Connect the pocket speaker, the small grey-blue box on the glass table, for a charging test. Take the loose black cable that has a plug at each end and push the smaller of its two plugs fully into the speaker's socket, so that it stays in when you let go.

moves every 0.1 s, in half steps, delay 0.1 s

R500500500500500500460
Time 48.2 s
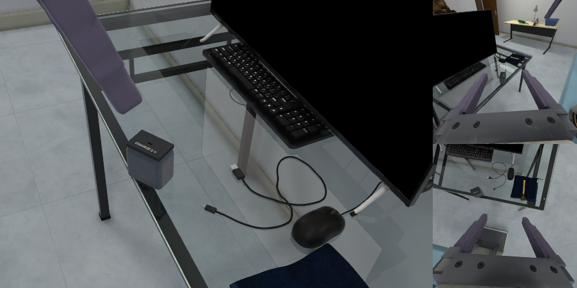C542 R483542319527592529557509418080e394476288 L410554417588534466465496406080e364477391

R503510505502494499460
R508524514502486499465
R515544526504476500500
R519564538506466499500
R523578545508460498500
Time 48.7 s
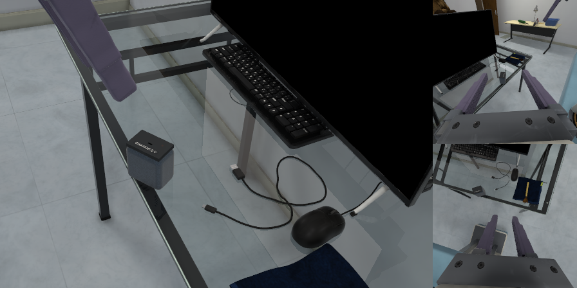C542 R485547322525591533564510424033e397476288 L410554417588534466465496406080e364477391

R525586548508456498500
R526590552510456497500
R526592552510456497500
R528592551509456495500
R529594552509454495500
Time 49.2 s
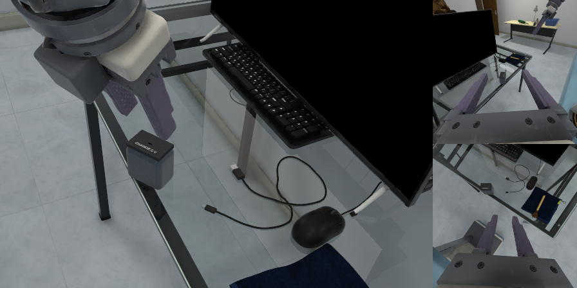C542 R491568334512588546587513452033e421475293 L410554417588534466465496406080e364477391

R529594552509454495500
R529596552508454498500
R526594552508456498500
R527594553510456497500
R527592553509456495500
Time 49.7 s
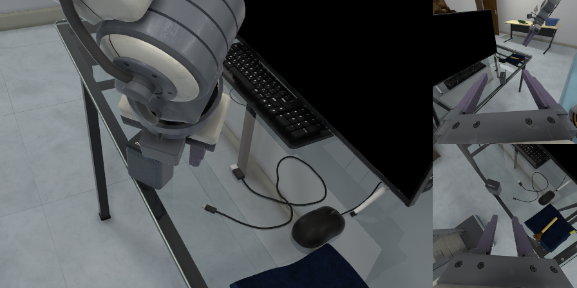C542 R497586344498585552597514482033e443481298 L410554417588534466465496406080e364477391

R528592551509454495500
R528590551510454497500
R526590550510456497500
R526586550508456498500
R525584548507456496500
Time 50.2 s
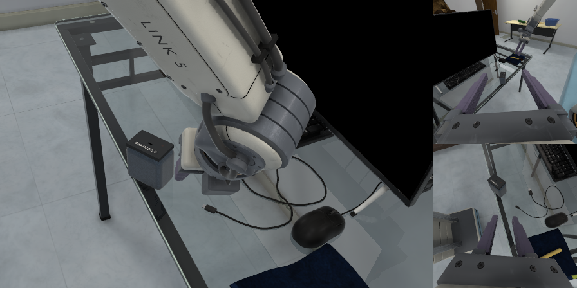C542 R502606355481582554598512516033e465497306 L410554417588534466465496406080e364477391

R525580548509456495500
R524578546510456497500
R521572546510456497500
R520568544508456498500
R519562542508456498500
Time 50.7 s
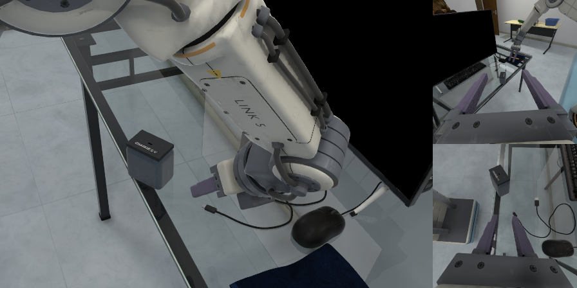C542 R507623366465579550587508548033e479519315 L410554417588534466465496406080e364477391

R518560540508456498500
R517554539510456497500
R514548538509456495500
R511538533507460496500
R509528525505468497500
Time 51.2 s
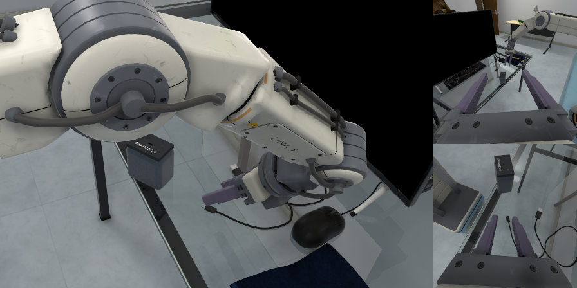C542 R511635374451577541566503575033e485544323 L410554417588534466465496406080e364477391

R505522518503478498500
R502522508
R502520503502496499500
R501516502
hold
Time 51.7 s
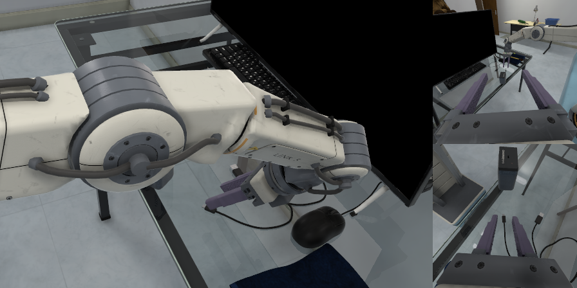C542 R512640377447577536556500583033e485562326 L410554417588534466465496406080e364477391

R500504500
hold
hold
hold
R497510502
R492520502
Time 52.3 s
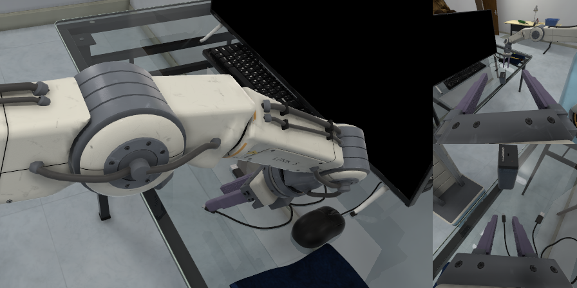C542 R512641377447577536556500583033e485562326 L410554417588534466465496406080e364477391

R489530504
R489532504500502500500
R492528502
R496522500
R497516499
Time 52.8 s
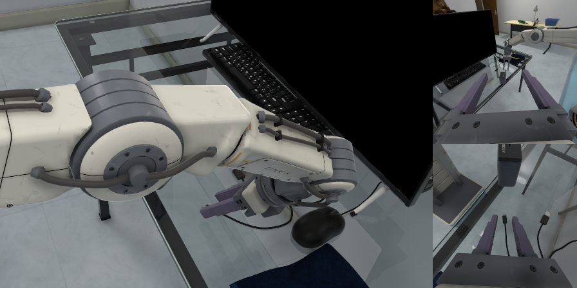C542 R510647378447577536557500582033e484565326 L410554417588534466465496406080e364477391

R500510500
R500506500
hold
hold
R500502500500500500467
hold
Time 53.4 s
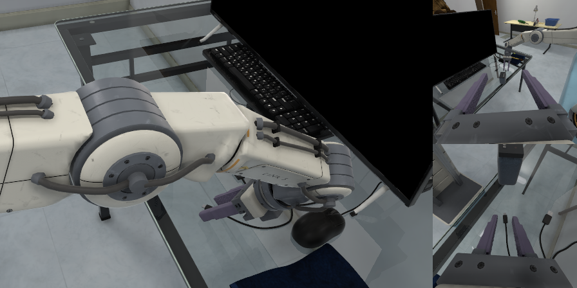C542 R510648378447577536557500582033e484566326 L410554417588534466465496406080e364477391

hold
hold
R498498501
R498494501
R498482501
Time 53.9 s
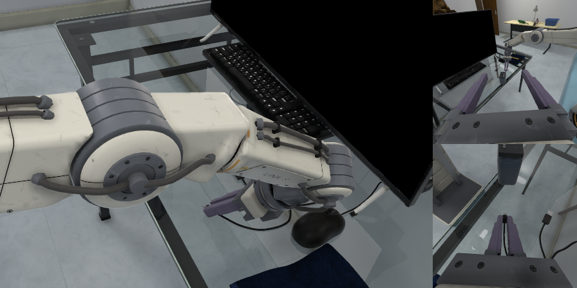C542 R510648378447577536557500582009e484566326 L410554417588534466465495406080e364477391

R498464501
R497456502
R493456504
R493468504
hold
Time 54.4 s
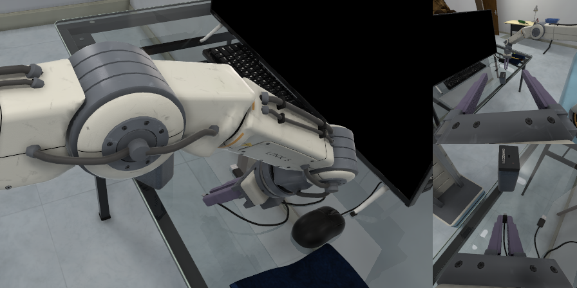C542 R509641378447577536557500582009e485558327 L410554417588534466465496406080e364477391

hold
hold
hold
R498492501498496492500
R497484502496492484500
R492474507493488472500
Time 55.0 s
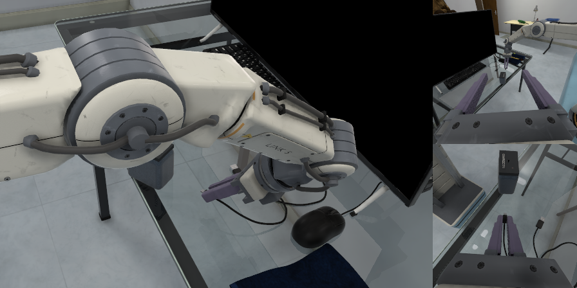C542 R508640378448577536557500583009e484554327 L410554417588534466465495406080e364477391

R490470506494484464500
R486468508494478460500
R486468508495476459500
R484468511495474459500
R483470510498474460500
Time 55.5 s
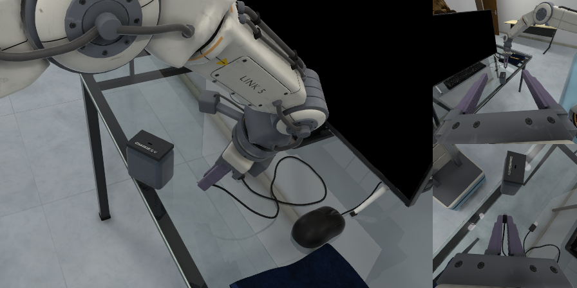C542 R506634380465590527544490589009e478533332 L410554417588534466465496406080e364477391

R481470511499472462500
R481472511499472462500
R480474513500470463500
R480474513500470463500
R480476513501468465500
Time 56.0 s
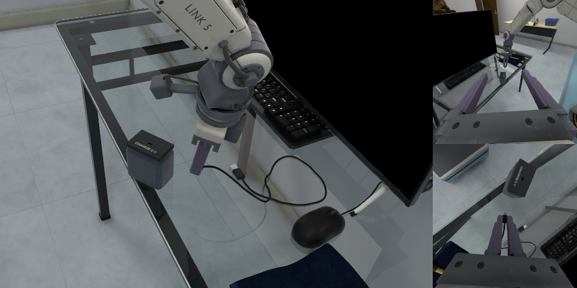C542 R502627382487597522521481596009e467517335 L410554417588534466465495406080e364477391

R480476513501468465500
R480478513503468464500
R478478514504468466500
R477478513504468466500
R477480515504466466500
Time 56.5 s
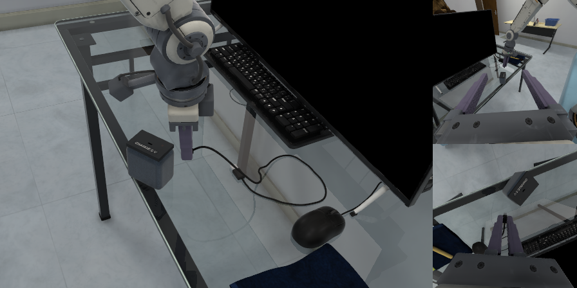C542 R498623385508597523492477597009e457507336 L410554417588534466465495406080e364477391

R477482515505466468500
R477484515505466468500
R477484515507466467500
R477484515508466468500
R476486514508464468500
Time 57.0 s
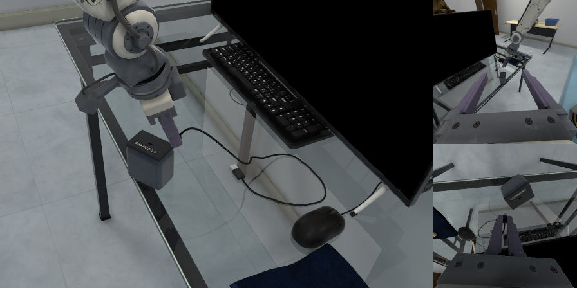C542 R492618389526591532459480589009e448500336 L410554417588534466465495406080e364477391

R477490515508466468500
R475492516508466468500
R477494515509466470500
R476496514510464469500
R476498514511464471500
